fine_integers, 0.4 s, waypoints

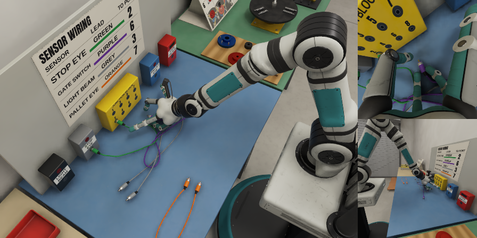R 642 93 33, 74 5 -68, -67 -4 -74, 41, tips 0 -29 146, 113 -37 129, 17 23 146, -17 23 147, -112 -36 130. Base. Camera 207 618 958, 30 -49 -82, -86 -51 -1
64227,9304,3307,-17751,16701,-7345,4146,0,-2852,14636,11291,-3697,12904,1668,2325,14638,-1730,2334,14657,-11161,-3613,13039,0,0,0

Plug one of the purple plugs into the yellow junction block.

64215,9299,2732,-17749,16700,-7345,3426,0,-2455,14637,11291,-3597,12904,1450,1986,14675,-1452,2022,14663,-11274,-3697,12926,-3,-1,1
